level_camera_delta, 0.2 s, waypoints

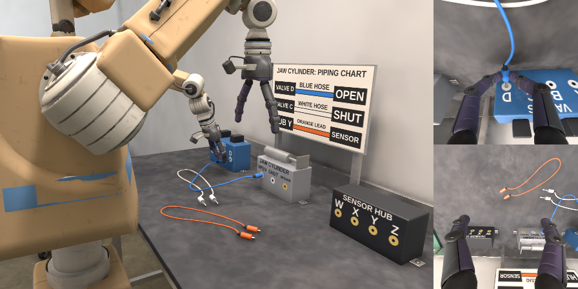R 90 136 740, 0 100 0, -48 0 88, 126, tips 0 -74 146, 0 74 147. L 19 368 1201, 33 93 18, -48 0 88, 10, tips 0 14 146, 0 -13 146. Base. Camera 426, 0 25 97, 100 -1 0

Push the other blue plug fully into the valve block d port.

R500500500500500500500 L502500502500500500490t500496499i500506498 B500500500
